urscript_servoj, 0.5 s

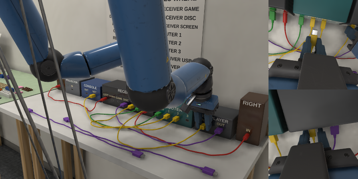R joints -6 11 82 -2 -74 5, 580 -170 39, 33 1 -94, 1 -100 0, 24. L joints -33 15 91 -11 -89 31, 529 -24 118, 34 0 -94, -1 -100 0, 15. Torso joints 682. Base. Camera -247 -496 426, 76 58 -29, 61 -79 0
servoj([-0.1043, 0.1993, 1.4247, -0.0307, -1.2850, 0.0945]) # right
rq_move(190) # right
servoj([-0.5714, 0.2545, 1.5954, -0.1850, -1.5516, 0.5384]) # left
rq_move(215) # left
set_torso([0.682])
set_base([0.000, 0.000, 0.0000])

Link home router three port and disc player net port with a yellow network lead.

servoj([-0.1171, 0.1731, 1.6874, -0.0719, -1.5177, 0.1942]) # right
rq_move(255) # left
set_base([0.000, 0.000, 0.0003])
